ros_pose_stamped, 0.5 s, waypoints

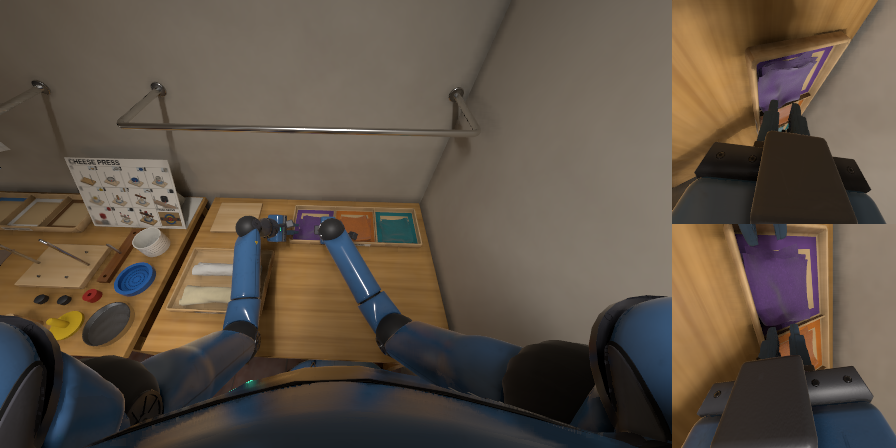R 614 26 102, 58 12 -81, 82 -5 57, 18. L 625 148 100, 48 -49 -73, 81 -6 58, 17. Base. Camera 104 -2 832, 59 -2 -81, -3 -100 0
right_pose: {position: {x: 0.6138, y: 0.0264, z: 0.1015}, orientation: {x: 0.677, y: 0.668, z: 0.261, w: 0.167}}
right_gripper: {position: 0.0182}
left_pose: {position: {x: 0.6254, y: 0.1478, z: 0.1002}, orientation: {x: 0.725, y: 0.581, z: 0.040, w: 0.367}}
left_gripper: {position: 0.0175}
base: {forward: 0.0000, left: 0.0000, turn_left: 0.000}

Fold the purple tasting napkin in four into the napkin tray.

right_pose: {position: {x: 0.5681, y: 0.0091, z: 0.1424}, orientation: {x: 0.677, y: 0.668, z: 0.262, w: 0.167}}
right_gripper: {position: 0.0514}
left_pose: {position: {x: 0.5790, y: 0.1476, z: 0.1420}, orientation: {x: 0.726, y: 0.581, z: 0.040, w: 0.366}}
left_gripper: {position: 0.0514}
